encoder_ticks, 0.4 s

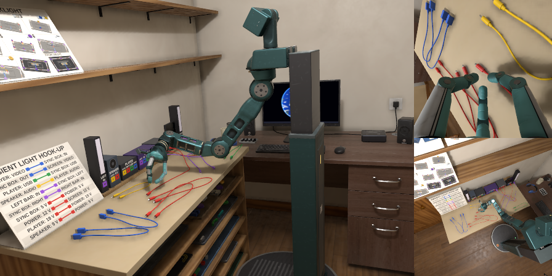R joints -15 32 78 74 -84 112, 515 318 875, -5 60 -80, 6 -80 -60, 21, tips 0 -18 152, 17 10 153, -16 9 152. Torso joints 599. Base. Camera -419 1508 1426, 45 -86 -25, -89 -45 -9
1873,2409,2935,2890,1088,3319,21,0,-18,152,17,10,153,-16,9,152,599,0,0,2048

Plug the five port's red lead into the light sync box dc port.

1846,2425,2861,2894,1113,3265,21,0,-18,152,17,10,152,-17,10,153,599,0,0,2048
